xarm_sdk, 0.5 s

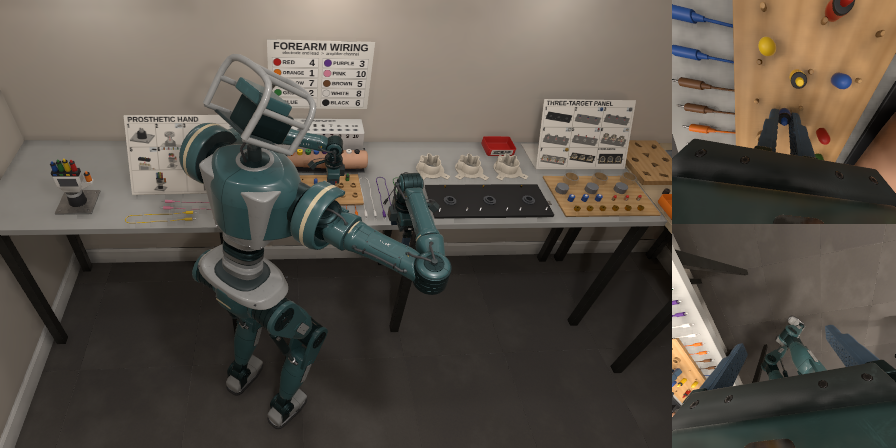R 290 -343 1022, 0 0 -100, -71 -70 0, 110. L 516 71 832, 1 0 -100, 78 62 1, 16. Base. Camera -728 -755 2120, 60 38 -71, 59 -81 6
right.set_servo_cartesian([290.0, -343.4, 1022.5, 179.9, -0.1, -45.4])
right.set_gripper_position(850)
left.set_servo_cartesian([515.7, 70.9, 831.9, 179.7, 0.1, 128.6])
left.set_gripper_position(123)
base.move(0.0, 0.0, 0.0)

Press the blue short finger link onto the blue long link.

left.set_servo_cartesian([514.7, 71.1, 846.0, 179.7, 0.1, 128.6])
left.set_gripper_position(0)
base.move(-0.2, 0.1, 0.0)
